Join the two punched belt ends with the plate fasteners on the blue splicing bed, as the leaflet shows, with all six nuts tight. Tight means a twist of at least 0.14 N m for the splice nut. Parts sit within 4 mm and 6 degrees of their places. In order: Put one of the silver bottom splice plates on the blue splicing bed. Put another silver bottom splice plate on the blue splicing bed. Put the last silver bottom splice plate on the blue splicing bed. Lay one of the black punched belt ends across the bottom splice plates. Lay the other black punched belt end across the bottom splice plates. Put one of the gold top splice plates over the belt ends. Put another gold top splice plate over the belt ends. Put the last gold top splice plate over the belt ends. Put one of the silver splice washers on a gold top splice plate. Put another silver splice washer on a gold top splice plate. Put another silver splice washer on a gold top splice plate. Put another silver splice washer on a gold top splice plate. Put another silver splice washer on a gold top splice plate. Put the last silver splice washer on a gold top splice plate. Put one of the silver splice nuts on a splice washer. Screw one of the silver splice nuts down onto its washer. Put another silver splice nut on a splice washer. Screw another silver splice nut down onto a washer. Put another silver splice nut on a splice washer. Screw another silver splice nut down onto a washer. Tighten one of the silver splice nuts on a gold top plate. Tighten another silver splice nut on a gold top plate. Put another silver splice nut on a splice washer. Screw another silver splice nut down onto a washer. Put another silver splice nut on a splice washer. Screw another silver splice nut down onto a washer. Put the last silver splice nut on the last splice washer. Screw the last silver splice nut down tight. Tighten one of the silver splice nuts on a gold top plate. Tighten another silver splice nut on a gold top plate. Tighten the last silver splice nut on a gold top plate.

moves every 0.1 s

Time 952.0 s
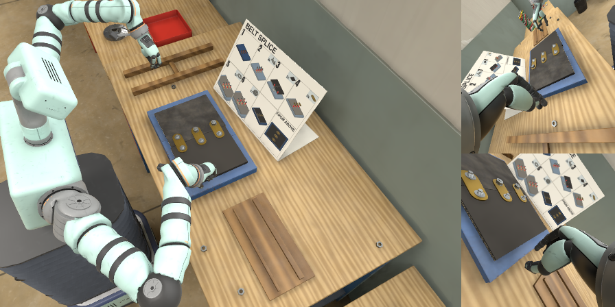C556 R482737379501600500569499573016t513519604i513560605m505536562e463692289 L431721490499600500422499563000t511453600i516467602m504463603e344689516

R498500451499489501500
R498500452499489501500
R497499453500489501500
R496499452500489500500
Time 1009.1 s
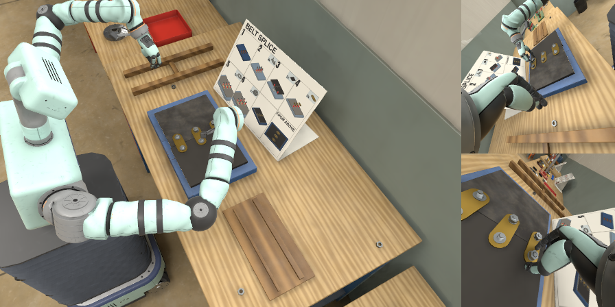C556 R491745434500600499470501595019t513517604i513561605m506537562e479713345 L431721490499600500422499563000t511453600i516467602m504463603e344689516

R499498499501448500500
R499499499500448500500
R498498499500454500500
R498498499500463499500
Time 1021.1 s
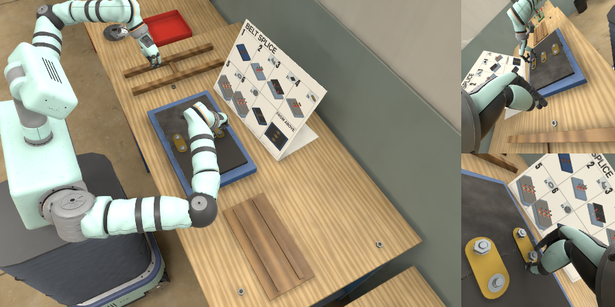C556 R491744435500600500566500575018t513518605i513560605m505537562e480705342 L431721491499600500422499563000t511452599i516468601m504463603e344689516

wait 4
R499499499
hold
R500499499
hold
hold
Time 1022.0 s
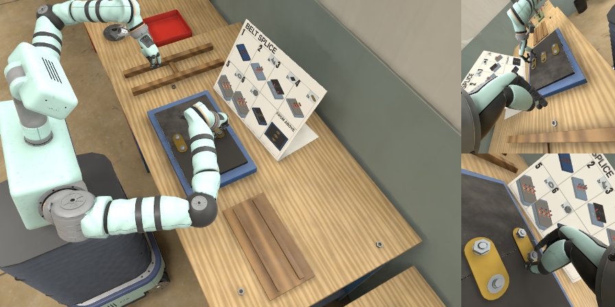C556 R491745435500600500566500575017t513519605i513560605m505537562e480705342 L431721491499600500422499563000t511452599i516468601m504463603e344689516

R500499499500496500500
R500499499500492500500
R500499499500491500500
R499499498500492500500
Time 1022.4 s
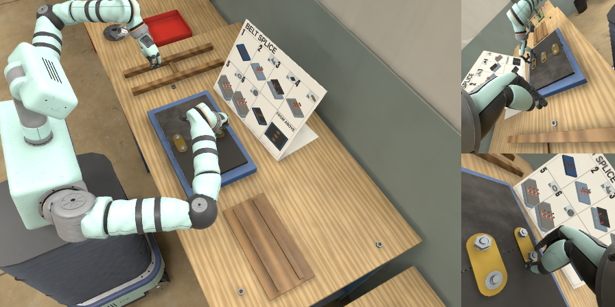C556 R491745435500600500558500581017t513519605i513560605m505537562e480706342 L431721491499600500422499563000t511452599i516468601m504463603e344689516

R499499498500495500500
hold
hold
Rt500503500i500498500
Rt500505500i500496500
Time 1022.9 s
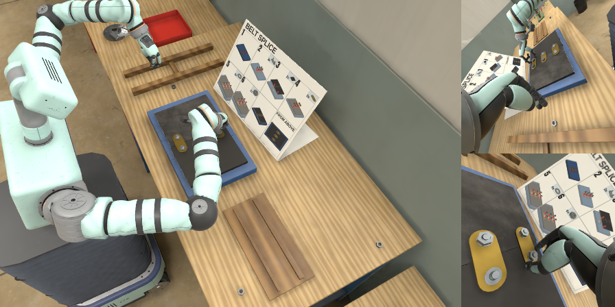C556 R491745435500600500555500584017t513519605i513560605m505537562e480706341 L431721491499600500422499563000t511452599i516468601m504463603e344689516

Rt500505500
Rt500505500i500501500
Rt499504500
Rt499505500
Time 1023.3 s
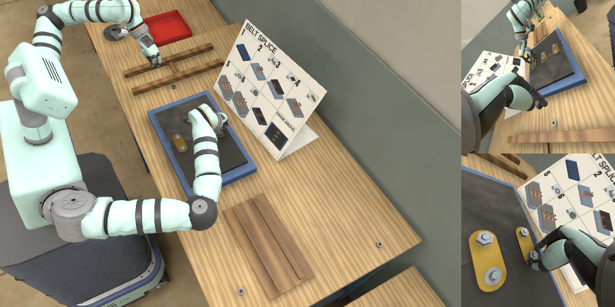C556 R491745435500600500555500584011t513524605i513559605m505537562e480706341 L431721491499600500422499563000t511452599i516468601m504463603e344689516

Rt500503499i500495499
Rt501507497i501490498m500500498
R500499499501501500500m500500497
R499499499500509500500t501507498
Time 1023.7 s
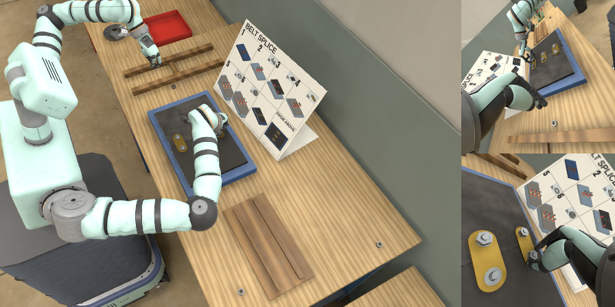C556 R491745435500600500557500582011t513524604i512558605m505537560e480706341 L431721491499600500422499563000t511452599i516468601m504463603e344689516

R498499499500518500500m500500497
R498498500500522500500t501508498i501491498m500500497
R498498500500521500500t502509498i502490498
R499498500500513499500t503511497i502489497m500500497
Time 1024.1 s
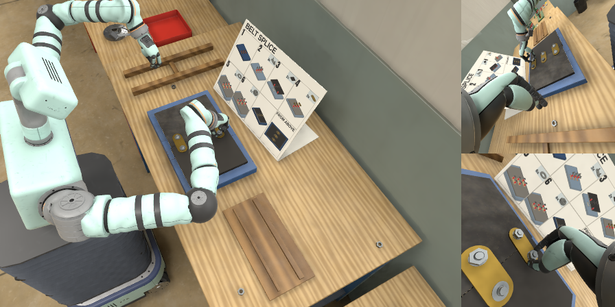C556 R491745435500600500577500563009t511525604i512557605m505537557e480703345 L431721491499600500422499563000t511452599i516468601m504463603e344689516

R499498500500505499500t503512497i502489497
Rt504513496i502488497m500500498
Rm500500498
hold
Rt503508498i501492498m500500501
Rt503500499i500499499m500500505
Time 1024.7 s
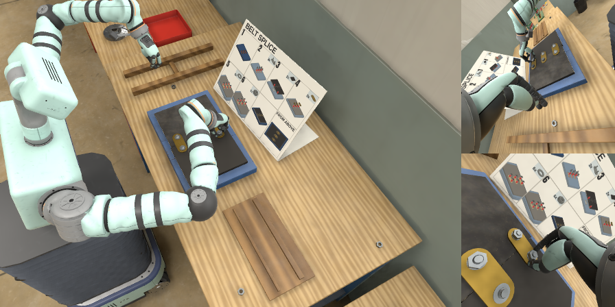C556 R491745435501600500580499560009t510525604i513556605m505537554e480703346 L431721490499600500422499563000t511452599i516468601m504463603e344689516

Rt502495500i499503500m500500508
Rt503494500i500504500m500499504
Rt502494501m500499503
Rt501497500i500502500m500500502
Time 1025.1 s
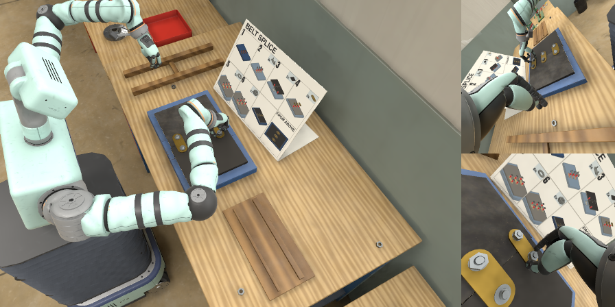C556 R491745435501600500580500560014t513521604i513559605m505536560e480703346 L431721491499600500422499563000t511452599i516468601m504463603e344689516

Rt500499500
hold
hold
R499498498502494499500
R499498497503488497500
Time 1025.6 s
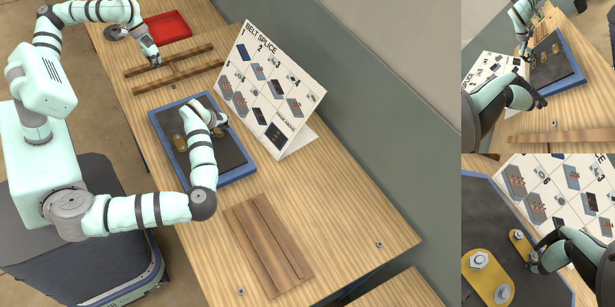C556 R491745435501600501578498563017t513519604i513560605m505536562e480703345 L431721491499600500422499563000t511452599i516468601m504463603e344689516

R499499497503485496500
R499498497503485497500
R499499498503485498500
R500499498502486499500
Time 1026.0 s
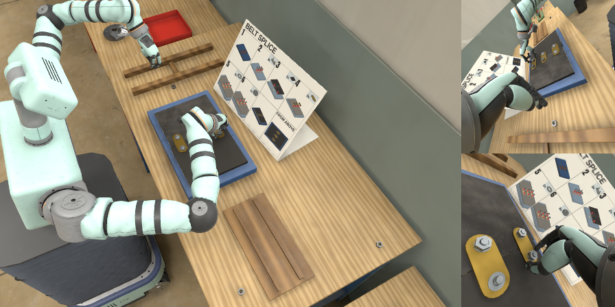C556 R491745435505600506561492579017t513519604i513560605m505536562e480707339 L431721491499600500422499563000t511452599i516468601m504463603e344689516

R500499499500492500500
hold
R499498499
hold
Rt500502500i500498500
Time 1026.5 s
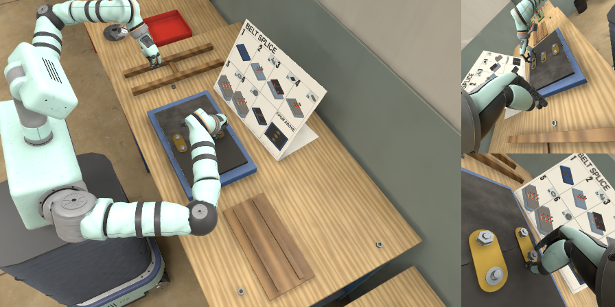C556 R491745435505600506555492583017t513519604i513560605m505536562e480707338 L431721491499600500422499563000t511452599i516468601m504463603e344689516

Rt500504500i500496500
Rt500504500
Rt500504500i500496500
Rt500504500i500496500
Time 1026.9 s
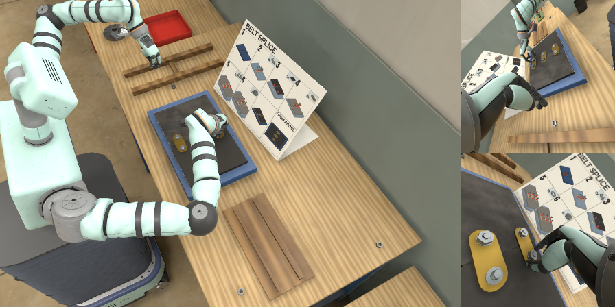C556 R491745435505600506556492583011t513523604i513556605m506536562e480707338 L431721491499600500422499563000t511452599i516468601m504463603e344689516

Ri500496500
Rt500503500i500496500
Rt500499500i499500500
Rt500503499i501496499m500500499
Rt500508498i501492498m500500498
Rt501513496i502487496m500500497
Rm500500497
Rt501514496i502487496m500500497
Rm500500497
hold
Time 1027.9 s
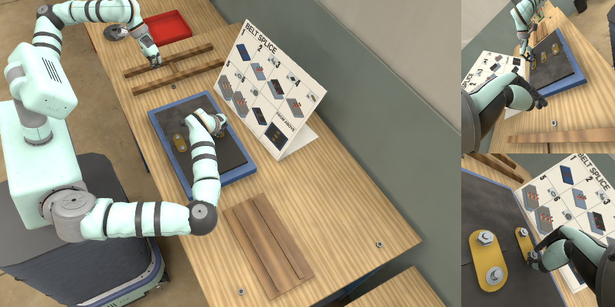C556 R491745435505600506556492583007t513525604i513552605m506536557e480707338 L431721491499600500422499563000t511451599i516468601m503463603e344689516

Rm500500497
hold
Rm500500497
hold
Rm500501498
hold
Rm500501499
hold
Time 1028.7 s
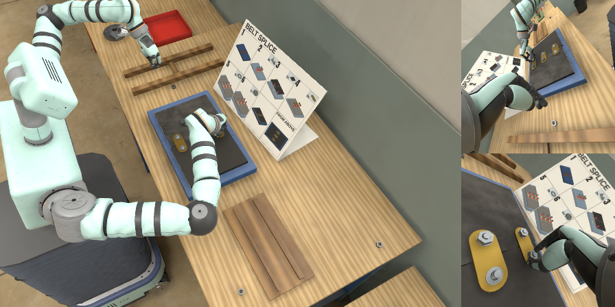C556 R491745435505600506556492583007t513525604i513552605m506537553e480707338 L431721491499600500422499563000t511451599i516468601m504463603e344689516

hold
Rt502513496
Rt501513496
Rt501507498
Rt500503500i501495499
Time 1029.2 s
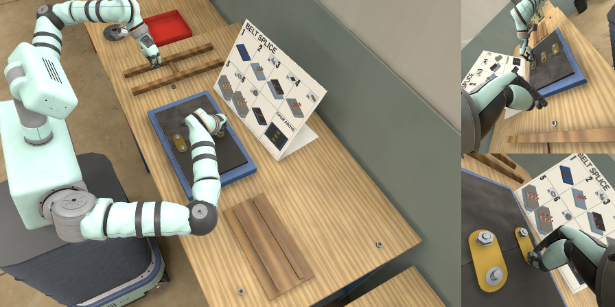C556 R491745435505600506556492583001t513530603i513549604m506538553e480707338 L431721491499600500422499563000t511451599i516468601m504463603e344689516

Rt500501500i500497499m500500501
R499499498500506500500t500502500i501496499
R499499498500512500500t500503499
R499499499500515500500t500505499i501493498
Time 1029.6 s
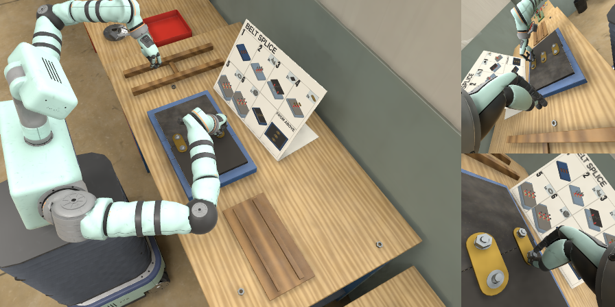C556 R491745435505600506561492579002t513530604i513550605m506538553e480707339 L431721491499600500422499563000t511451599i516467601m503463602e344689516

R499499499501515500500t500506498i501492497
R499499498500515500500t501507498i501491497
R499499498500514500500t501503500i501495499
R500498499500509500500t501503499i501493498
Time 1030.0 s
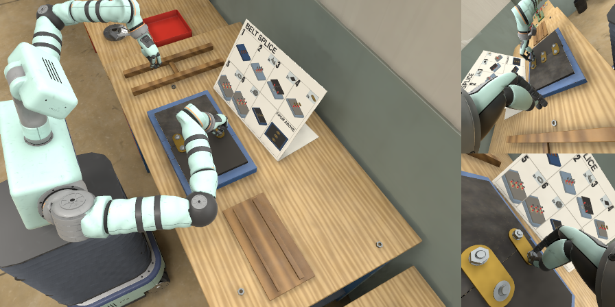C556 R491745435506600505579492561000t512531603i514550605m506538554e480705343 L431721491499600500422499563000t511451599i516468601m503463603e344689516

Rt501505499i501492498
Rt501503499i500495499
Rt501504499
R499499498500501499500i501494498m500500501
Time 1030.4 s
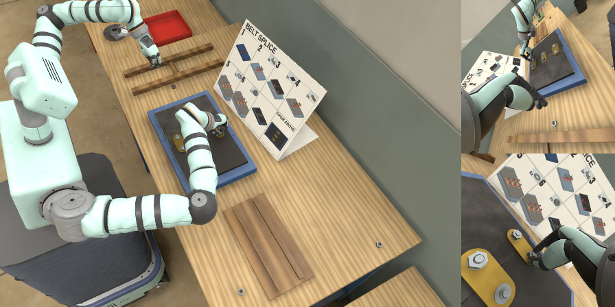C556 R491745435506600504580492559001t512530604i513549605m506538554e480705344 L431721491499600500422499563000t511451599i516468601m503463603e344689516

R499499498500507500500
R499499499500513500500
R499499499500515500500
R499499499500514500500t501506499i501492498
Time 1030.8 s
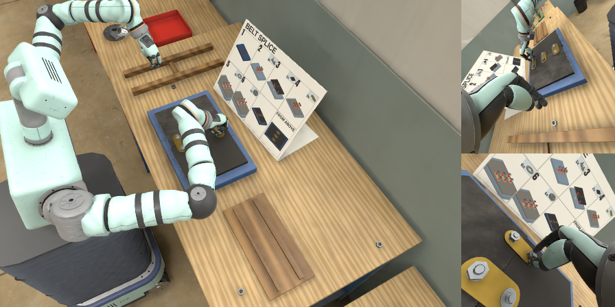C556 R491745435507600504587492548002t512530604i514550605m506538555e480703348 L431721491499600500422499563000t511451599i516467601m503463602e344689516

R499499498500509500500t501505499i500493498
hold
Ri500494498
Rt501506498i501492497
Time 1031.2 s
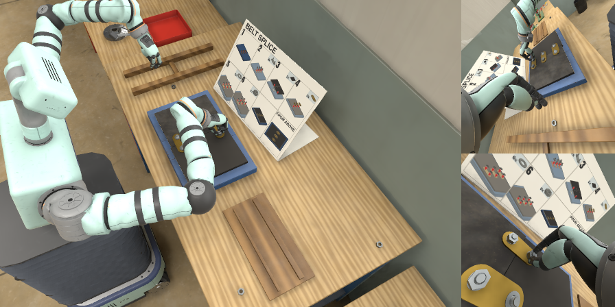C556 R491745435507600503592492538001t512530604i513550606m506538555e479702350 L431721491499600500422499563000t511451598i516467601m503463602e344689516

Rt501507498i501491497m499500499
Rt501503499i501495498m499499501
Rt501496500i500503500m499499504
Rt500491500i499508500m500500505
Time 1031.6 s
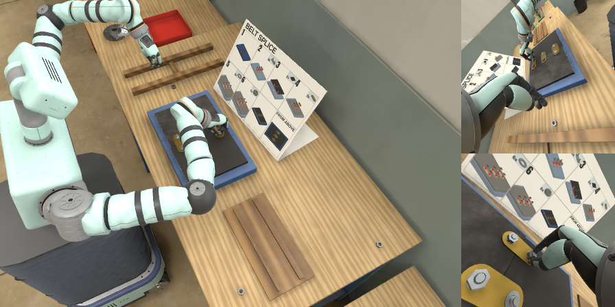C556 R491745435507600503592492538002t512530604i513550605m505537556e479702350 L431721491499600500422499563000t511451599i516468601m503463603e344689516

Rt500491500i499508500m500500505
Rt500492501m500500504
Rm500499503
Rt500499500
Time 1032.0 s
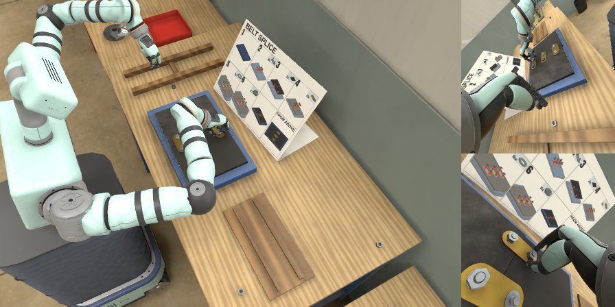C556 R491745434507600503592492538015t513520605i512558605m505537562e479702350 L431721491499600500422499563000t511451599i516468601m504463603e344689516

hold
Rt500501500
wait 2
R500496499500500501500
R500493500499500502500
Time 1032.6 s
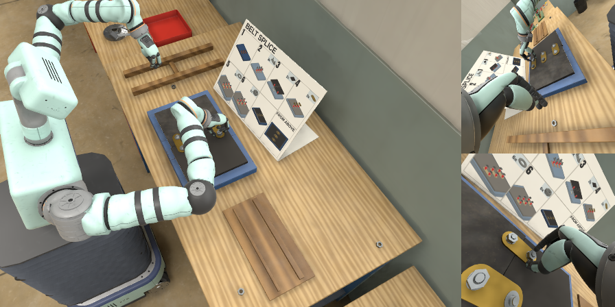C556 R491744435506600502592493538014t513521604i512558605m505536562e479702350 L431721491499600500422499563000t511451599i516468601m504463603e344689516

R500490500499500503500
R499488499499500504500
R500488499499500503500
R501489499499500503500
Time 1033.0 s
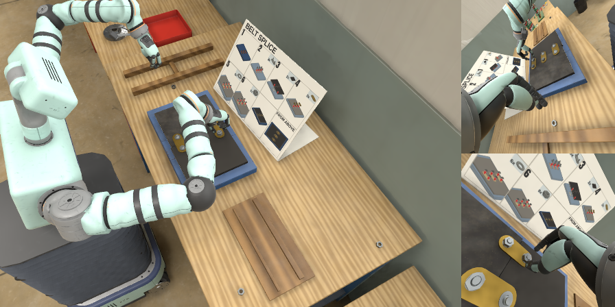C556 R491740435501600500592499538014t513521605i512558605m505536562e479699351 L431721491499600500422499563000t511451599i516468601m504463603e344689516

hold
R499497498
hold
hold
Rt505496500i502504500m500497500
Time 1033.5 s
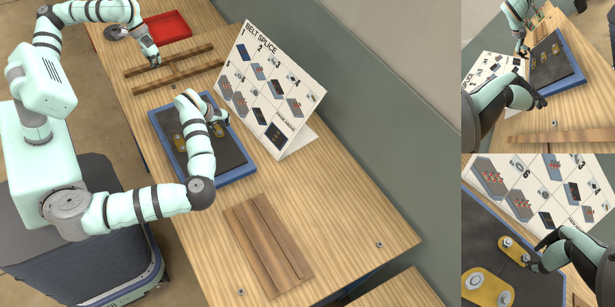C556 R491739435500600500592500538014t513521605i512558605m505536562e479698351 L431721491499600500422499563000t511451599i516468601m504463603e344689516

Rm500501504
Rt505496500i502504500m499501504
Rt503498500i502505500m499501504
Rt502499500i502504500m499502504
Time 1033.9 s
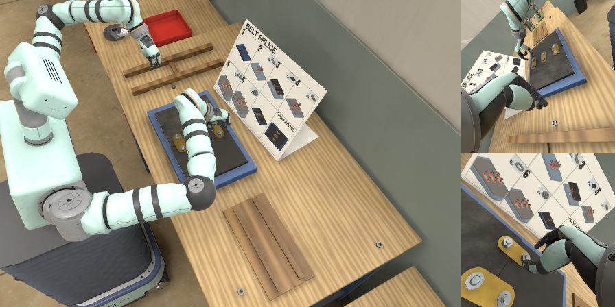C556 R491739435500600500592500538021t518517605i515564605m504536567e479698351 L431721491499600500422499563000t511451599i516468601m504463603e344689516

Ri502503500m500502504
Ri502501500m500502504
Rm500502504
Rm500502504
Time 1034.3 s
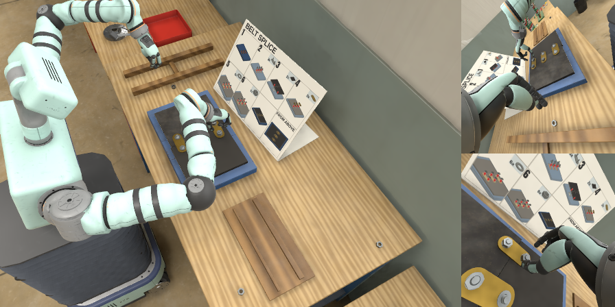C556 R491739435500600500592500538023t519517605i517566605m504539571e479698351 L431721491499600500422499563000t511451599i516468601m504463603e344689516

Rm500502504
Rm500503504
Rm500503504
Rm500503504
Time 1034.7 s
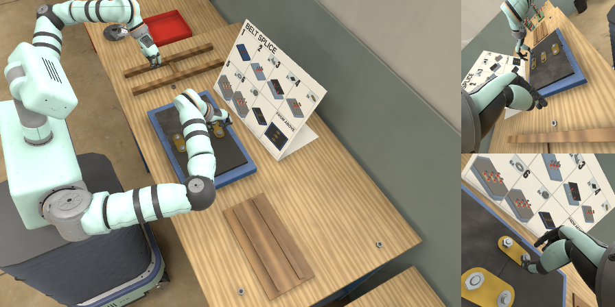C556 R491739435500600500592500538025t519516605i517566605m504542577e479698351 L431721491499600500422499563000t511451599i516468601m504463603e344689516

Rm500503504
Rm500503504
Rm500504504
Rm500504504
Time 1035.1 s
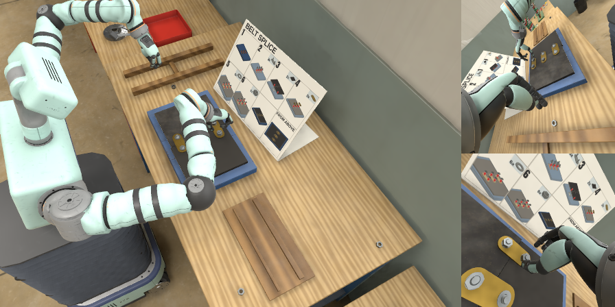C556 R491739435500600500592500538027t519516605i517566605m504546582e479698351 L431721491499600500422499563000t511451599i516468601m504463603e344689516

Rm500503503
R500498499500494500500m500502503
R499498499500487500500
R499499499500484500500m500500502
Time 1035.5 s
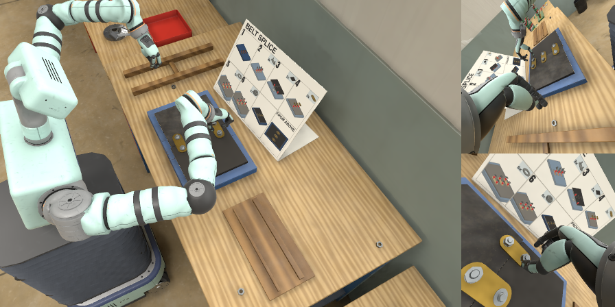C556 R491739435500600500587500550028t519516605i517566605m504549585e480699349 L431721491499600500422499563000t511451599i516468601m504463603e344689516

R499499499500483500500m500500502
R499499498500483500500m500500502
R499499498500483500500m500501502
R499499499501483500500m500501502
